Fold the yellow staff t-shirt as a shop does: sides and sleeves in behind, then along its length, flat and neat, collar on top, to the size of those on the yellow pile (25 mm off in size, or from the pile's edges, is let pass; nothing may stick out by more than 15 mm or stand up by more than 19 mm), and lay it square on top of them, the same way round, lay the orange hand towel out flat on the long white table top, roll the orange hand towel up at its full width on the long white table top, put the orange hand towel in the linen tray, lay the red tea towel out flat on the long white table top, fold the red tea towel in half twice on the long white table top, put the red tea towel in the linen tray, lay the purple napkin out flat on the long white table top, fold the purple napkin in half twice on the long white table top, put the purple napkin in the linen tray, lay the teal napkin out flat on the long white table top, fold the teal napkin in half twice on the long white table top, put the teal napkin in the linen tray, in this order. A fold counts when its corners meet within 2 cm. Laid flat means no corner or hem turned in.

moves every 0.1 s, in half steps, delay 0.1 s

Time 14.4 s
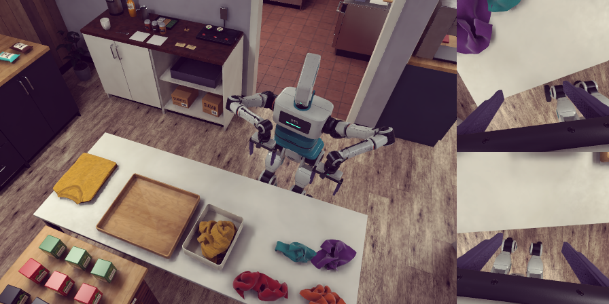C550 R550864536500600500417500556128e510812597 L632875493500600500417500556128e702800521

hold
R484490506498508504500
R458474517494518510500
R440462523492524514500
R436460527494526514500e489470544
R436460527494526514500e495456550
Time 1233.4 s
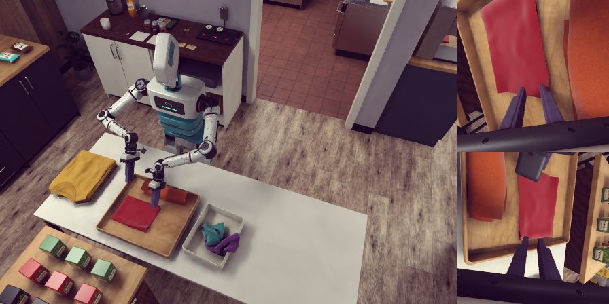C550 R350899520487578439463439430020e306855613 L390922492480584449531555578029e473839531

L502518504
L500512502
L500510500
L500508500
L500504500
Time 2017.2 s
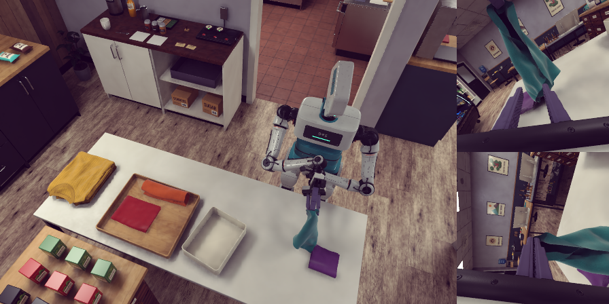C550 R605850442473525407506597524002e563870531 L621900464479512403413542524042e707892505

L546488491500524500500
L542488491500522500500
L524492496500512500500
hold
L500500500
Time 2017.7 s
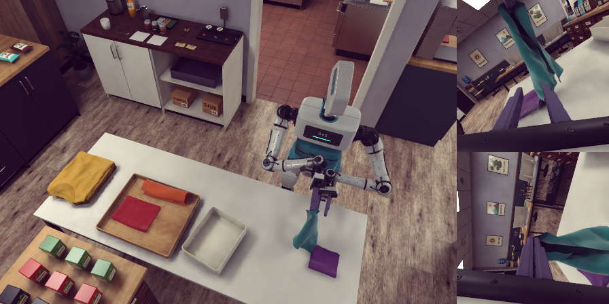C550 R606850442474525407506597524002e563870531 L629898463465512407417542537042e725884501

L500500500498500500500
hold
hold
B499500500
B491500500
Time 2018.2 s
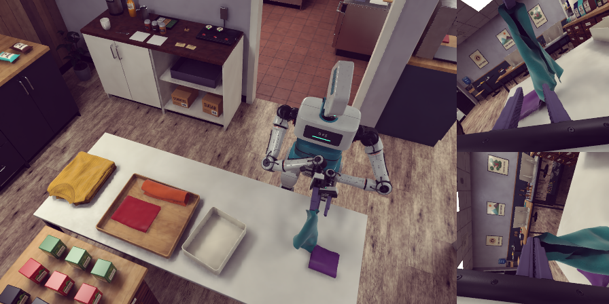C550 R605850442474525407506597524002e563870531 L629898463465511407417543536042e725884502

B476500500
R502496504 L502498502 B461500500
B451500501
B449500501
B455500500
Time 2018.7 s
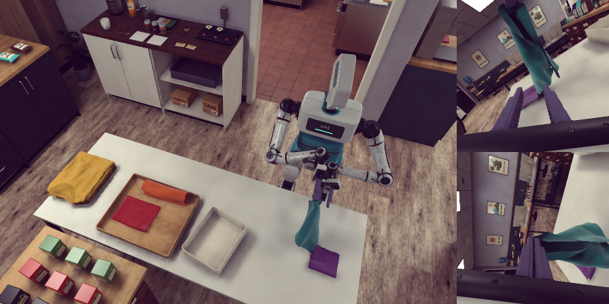C550 R614849461474525407506597524002e571870550 L637898482465511407417542536042e733884521

R500500498500500498500 B467500500
B482500500
hold
R498504496
hold
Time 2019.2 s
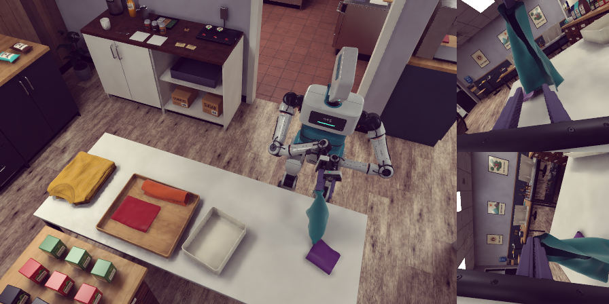C550 R617850469474525407507597524002e575870559 L641898490465511407417543536042e737884530

hold
hold
hold
hold
hold
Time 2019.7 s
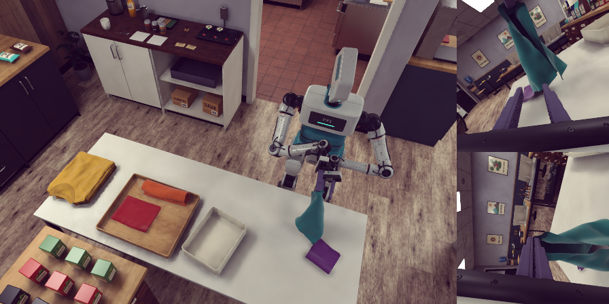C550 R617850469474525407507597524002e575870559 L641898490465511407417543536042e736884529

hold
hold
hold
hold
hold
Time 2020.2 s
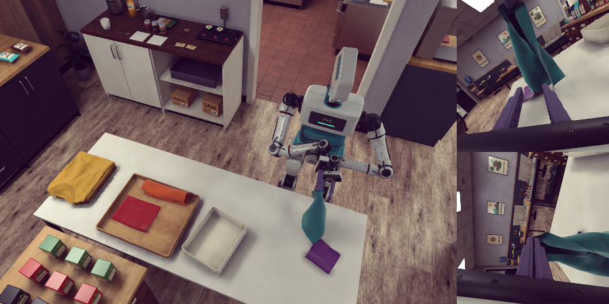C550 R617850469474525407507597524002e575870559 L641898490465511407417543536042e736884529

hold
hold
hold
hold
hold
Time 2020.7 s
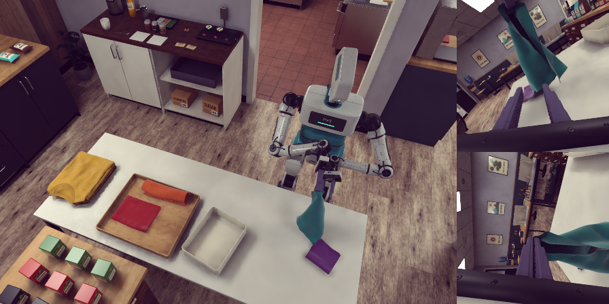C550 R617850469474525407507597524002e575870559 L641898490465511407417543536042e736884529

hold
hold
hold
hold
hold
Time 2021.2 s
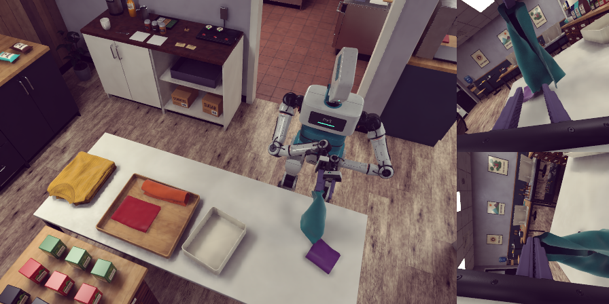C550 R617850469474525407507597524002e575870559 L641898490465511407417543536042e736884529

hold
hold
hold
hold
hold
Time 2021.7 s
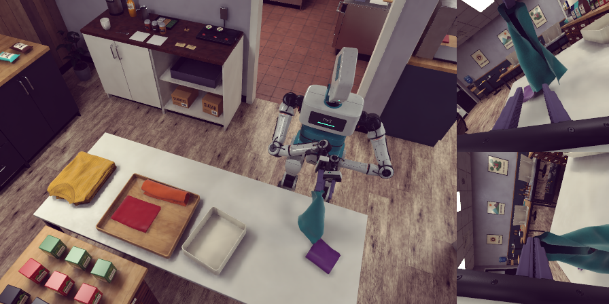C550 R617850469474525407507597524002e575870559 L641898490465511407417543536042e736884529

hold
hold
hold
hold
hold
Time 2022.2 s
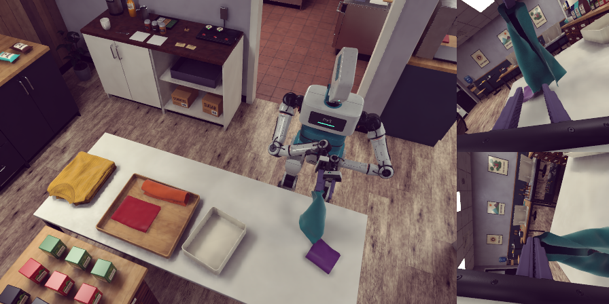C550 R617850469474525407507597524002e575870559 L641898490465511407417543536042e736884529

hold
hold
hold
hold
hold
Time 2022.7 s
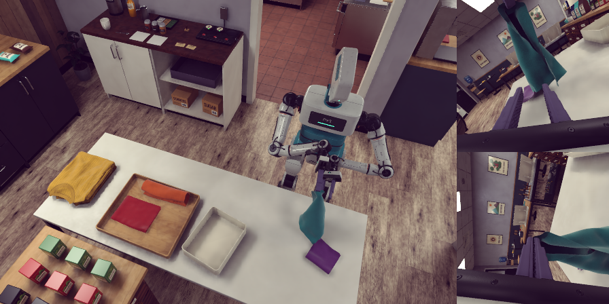C550 R617850469474525407507597524002e575870559 L641898490465511407417543536042e736884529

hold
hold
hold
hold
hold
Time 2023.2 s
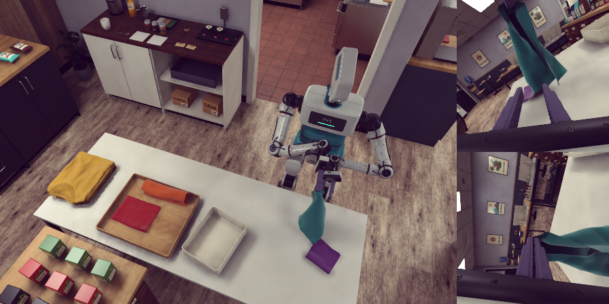C550 R617850469474525407507597524002e575870559 L641898490465511407417543536042e736884529

hold
hold
hold
hold
hold
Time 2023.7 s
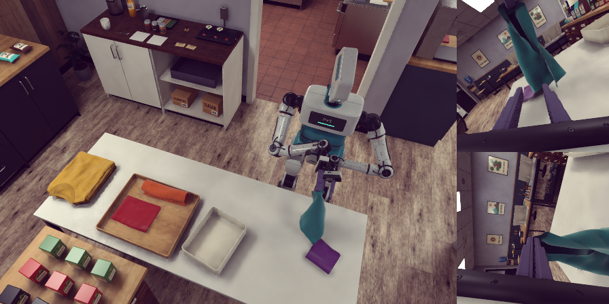C550 R617850469474525407507597524002e575870559 L641898490465511407417543536042e736884529

hold
hold
hold
hold
hold
